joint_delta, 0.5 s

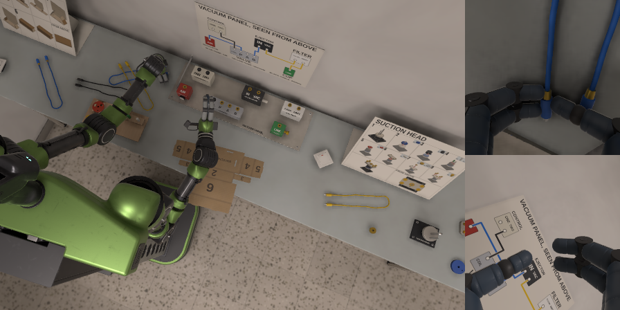R joints 20 -17 135 52 -52 -34, 535 -249 325, 84 16 51, -46 -30 84, 21, tips 0 -20 129, 12 19 130, -12 19 130. L joints -19 34 61 -29 -65 -128, 706 54 -8, 3 -5 -100, 89 45 1, 6, tips 0 17 127, 12 -6 129, -12 -7 130. Torso joints 639. Base. Camera 91 -475 1438, 22 6 -97, 29 -96 0

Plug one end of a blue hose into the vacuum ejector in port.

R500499501500500500501t500500500i500499500m500499500 L523478582532467492494t500493497i500505498m500507496
